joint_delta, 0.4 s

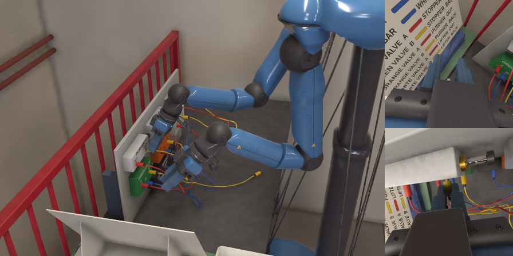R joints -41 29 82 -4 -83 42, 557 179 271, 40 25 -88, 2 -97 -26, 12. L joints 28 -16 136 0 -72 0, 428 402 311, 66 35 -67, 47 -88 0, 28. Torso joints 806. Base. Camera 33 1381 1157, 25 -81 -53, -96 -28 -3

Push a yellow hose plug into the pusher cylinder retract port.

R512518467500517494488 L495505495495499504500 B500500500
